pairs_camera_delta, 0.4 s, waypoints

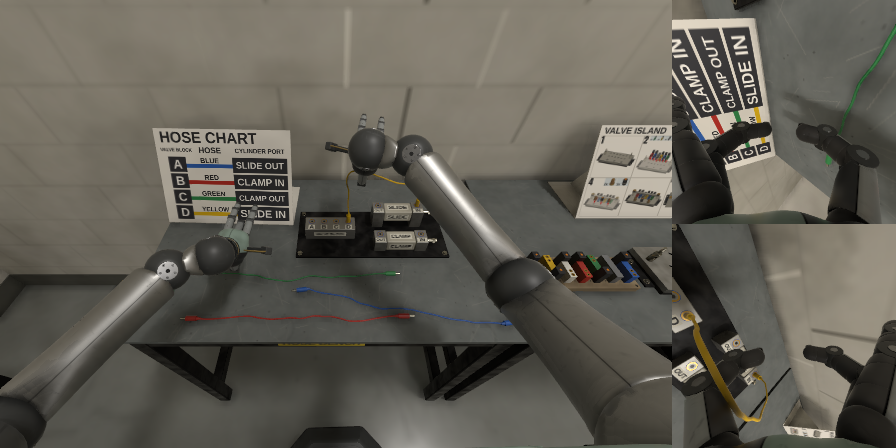R 79 -173 756, 8 -15 99, 16 -97 -16, 40, tips 0 -30 129, 23 103 129, 0 28 131, -23 102 129. L -259 54 781, -9 -3 99, -15 99 2, 25, tips 0 22 129, 23 -103 129, 0 -21 130, -23 -102 129. Base. Camera 722, 0 -66 -75

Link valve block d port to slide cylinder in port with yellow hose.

R: position x=+0 y=+0 z=+1 rotation rx=-0.1 ry=+0.1 rz=+0.0 grip=-1 thumb thumb_x=+0 thumb_y=+0 thumb_z=+0 index index_x=+0 index_y=+0 index_z=+0 middle middle_x=+0 middle_y=+0 middle_z=+0 ring ring_x=+0 ring_y=+0 ring_z=+0 | L: position x=-97 y=+43 z=+10 rotation rx=-22.9 ry=-15.6 rz=-0.9 grip=+1 thumb thumb_x=+0 thumb_y=+0 thumb_z=+0 index index_x=+0 index_y=-1 index_z=-1 middle middle_x=+0 middle_y=-1 middle_z=+0 ring ring_x=+0 ring_y=+1 ring_z=+1
